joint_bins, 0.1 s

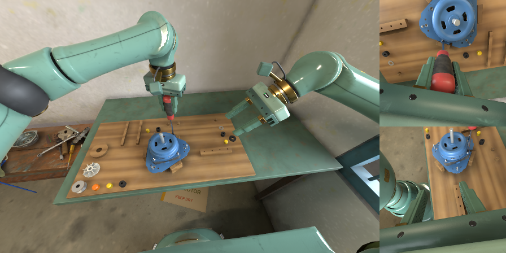R joints 73 67 -55 124 -87 81 -62, 401 -167 247, -1 71 -71, 100 1 -1, 58. L joints 103 13 -82 84 134 -122 -90, 506 25 232, 1 0 -100, 40 92 0, 29. Torso joints 292. Base. Camera 162 -8 524, 65 -7 -75, -11 -99 0

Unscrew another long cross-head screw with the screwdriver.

128 128 128 128 128 128 128 135 134 129 119 129 129 138 164 0 128 128 128 128
